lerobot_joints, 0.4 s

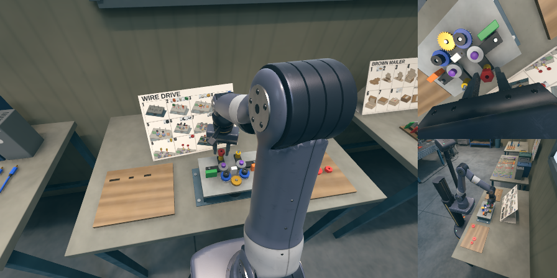R joints -2 24 95 0 61 -158, 461 15 134, 0 0 -100, 34 94 0, 36. Torso joints 500. Base. Head -10 46. Camera 20 140 677, 69 -12 -72, -17 -99 0
{"j1.pos": -2.0, "j2.pos": 24.4, "j3.pos": 95.0, "j4.pos": -0.1, "j5.pos": 60.7, "j6.pos": -157.9, "grip.pos": 33, "t1.pos": 499.9, "forward.pos": 0.0, "left.pos": 0.0, "turn_left.pos": 0.0, "pan.pos": -9.7, "tilt.pos": 45.9}

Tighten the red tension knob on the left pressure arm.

{"j1.pos": -2.1, "j2.pos": 24.5, "j3.pos": 94.9, "j4.pos": -0.2, "j5.pos": 60.8, "j6.pos": -164.0, "grip.pos": 0, "t1.pos": 499.9, "forward.pos": 0.0, "left.pos": 0.0, "turn_left.pos": 0.0, "pan.pos": -9.8, "tilt.pos": 45.9}
